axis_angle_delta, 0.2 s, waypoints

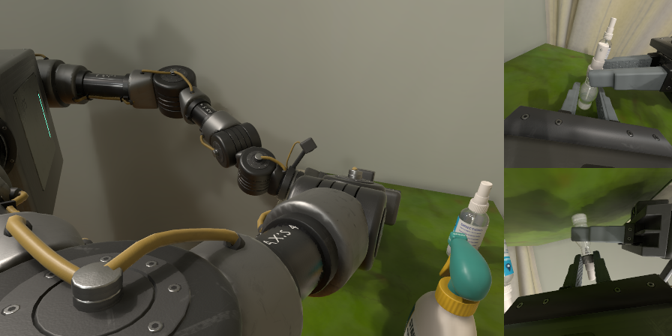R 646 -316 678, 71 60 -37, -64 76 -1, 20. L 651 -312 634, 72 -65 -24, -67 -74 0, 30. Camera 263 -685 964, 37 82 -44, 91 -41 1

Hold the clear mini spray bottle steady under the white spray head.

right position: 0.0 0.0 -0.2; gripper: 1.6
left position: 0.0 0.0 0.0; rotation: -0.05 0.15 0.99 0.1; gripper: 2.5
